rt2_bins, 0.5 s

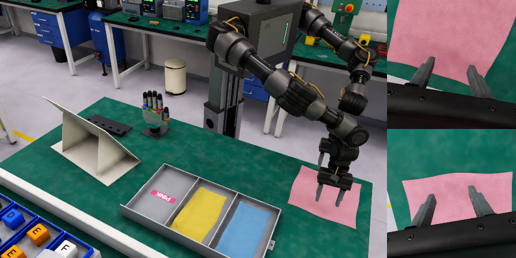R 623 -197 58, 13 -23 -97, -87 -49 0, 60. L 539 -50 72, 13 -23 -97, -88 -48 0, 60. Base. Camera 851 -1068 924, -61 53 -59, 65 76 1

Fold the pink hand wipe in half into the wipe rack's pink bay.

0 127 130 107 128 129 104 115 140 143 100 128 128 105 115 128 128 128
